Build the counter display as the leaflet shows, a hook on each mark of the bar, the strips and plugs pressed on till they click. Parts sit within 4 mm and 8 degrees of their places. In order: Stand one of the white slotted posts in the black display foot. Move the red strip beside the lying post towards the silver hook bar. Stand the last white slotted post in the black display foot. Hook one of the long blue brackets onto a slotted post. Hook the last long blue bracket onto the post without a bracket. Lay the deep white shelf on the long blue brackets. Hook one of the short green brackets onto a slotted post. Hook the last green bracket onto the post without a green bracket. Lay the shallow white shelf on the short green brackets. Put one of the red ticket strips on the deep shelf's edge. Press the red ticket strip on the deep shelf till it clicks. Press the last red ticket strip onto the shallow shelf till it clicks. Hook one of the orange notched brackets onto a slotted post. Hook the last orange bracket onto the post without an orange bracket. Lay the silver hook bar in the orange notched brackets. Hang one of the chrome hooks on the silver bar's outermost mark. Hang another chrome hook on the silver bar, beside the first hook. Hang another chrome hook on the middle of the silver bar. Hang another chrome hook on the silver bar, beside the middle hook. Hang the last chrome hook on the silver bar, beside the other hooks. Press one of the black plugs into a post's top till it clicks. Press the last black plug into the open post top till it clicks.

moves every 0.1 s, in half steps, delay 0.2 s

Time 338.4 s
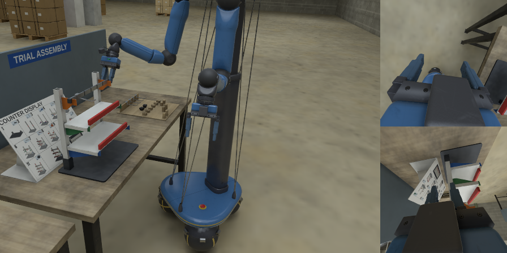C525 R396627647484587454596503474032e475600701 L519635511492594466401497516094e543601606

R500500500
hold
hold
hold
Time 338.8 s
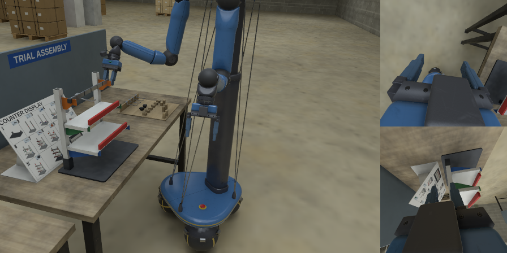C525 R396628647484588455596504474032e476600701 L519635511492594466401497516094e543601606

hold
R502498500
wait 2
L500500500
R500508500e500508500 L500508500e500508500
R500522500e500524500 L500524500e500524500
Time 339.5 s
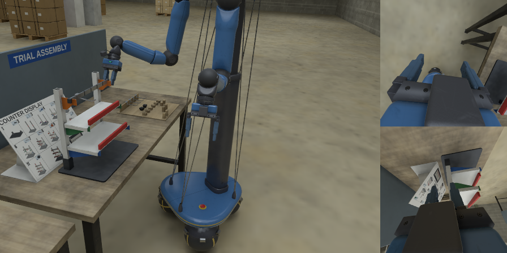C525 R396628647484588455596504474032e476600701 L519635511492594466401497516094e543601606

R500538500e500538500 L500538500e500538500
R500544500e500542500 L500542500e500542500
R500540500e500542500 L500540500e500542500
R500528500e500532500 L500528500e500534500
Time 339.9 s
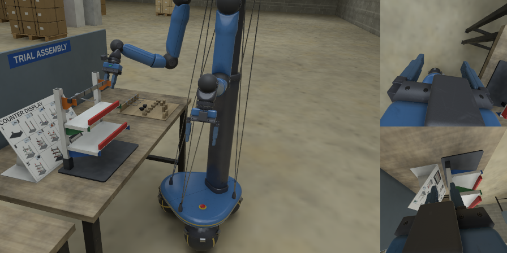C525 R396635647484588455596504474032e476604701 L519641511492594466401497516094e543605606

hold
hold
hold
hold
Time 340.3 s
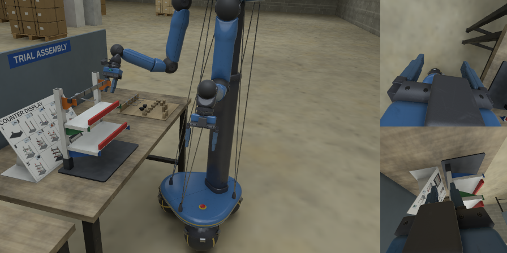C525 R396639647484588455596504474032e476611701 L518646511492594466401497516094e543612606

hold
R501510526498500500500 L500502500
R503520555
R502528577496500501500
R501532589
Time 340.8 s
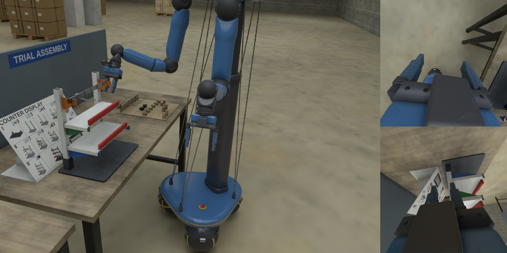C525 R396640649484587454596503474032e477611702 L519646511492594466401497516094e543612606

R504534595496500501500
R508534594496500501500
R506534592496500501500
R507534590
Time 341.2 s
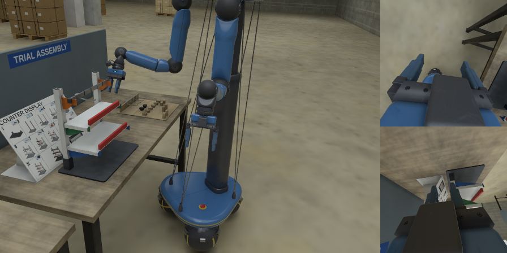C525 R397647668484586451596503474032e484612706 L519646511492594466401497516094e543612606

R504532591498500502500
R504534593496498501500
R502534593496498501500
R502536595498500502500
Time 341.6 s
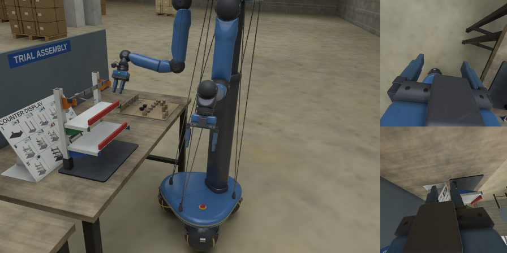C525 R398654688483584448596504474032e487612708 L519646511492594466401497516094e543612606

R504534593498500502500
R506532592498500502500
R504532591498500500500
R504534593498498500500
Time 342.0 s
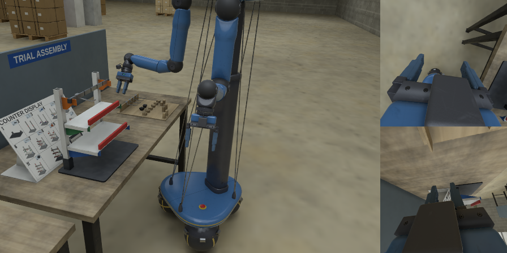C525 R399663711482581445597504474032e482612711 L519646511492594466401497516094e543612606

R502534593498498502500
R501534589498500502500
R501528573498500500500
R501520553
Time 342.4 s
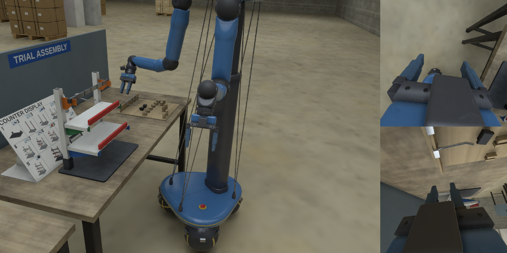C525 R400669729481580442597505475032e475610718 L519646511492594466401497516094e543612606

R501510526500500500500
R501502508
hold
hold
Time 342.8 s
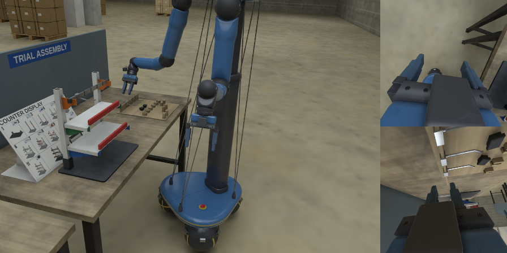C525 R400674741481578441597504475032e470608725 L519646511492594466401497516094e543612606

R503518492
R506538485502502500500
R506542485
R504536488
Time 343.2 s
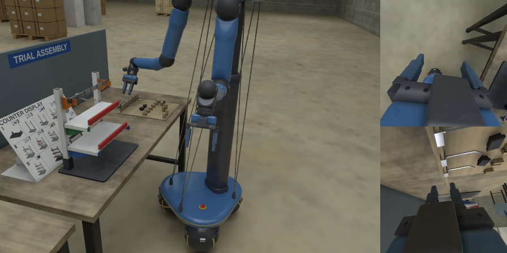C525 R401677740481579441597505475032e470608724 L519646511492594466401497516094e543612606

R499530492
R497528494
R499526496
R501524496
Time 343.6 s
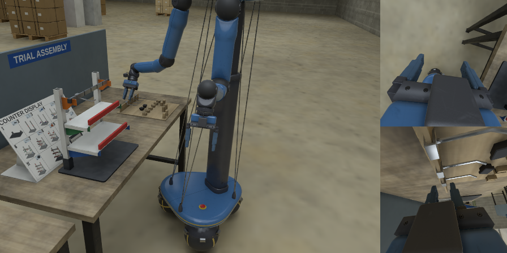C525 R401684738480579442597505474032e469608725 L519646511492594466401497516094e543612606

R501514496
R500504498
hold
hold
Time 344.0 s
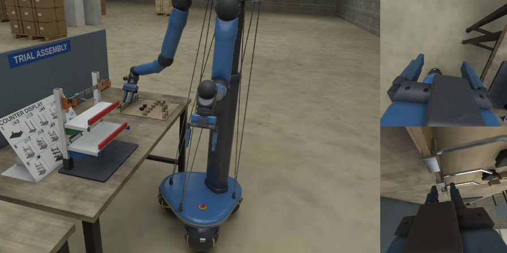C525 R401689737480579442597505474032e468607725 L519646511492594466401497516094e543612606

R500500500500500500468
hold
hold
hold
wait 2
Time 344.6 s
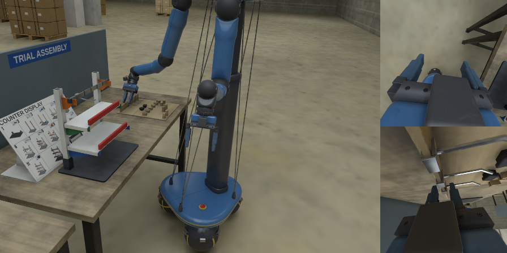C525 R401689737481579442597505474022e468607725 L519646511492594466401497516094e543612606

hold
hold
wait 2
R498476502
R498452498
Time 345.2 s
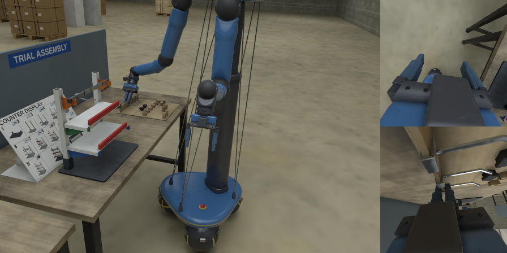C525 R401689737481579442597505474012e468607725 L519646511492594466401497516094e543612606

R494432485502500500500
R488424466502500498500
R488434438503498494500
R491446416505498493500
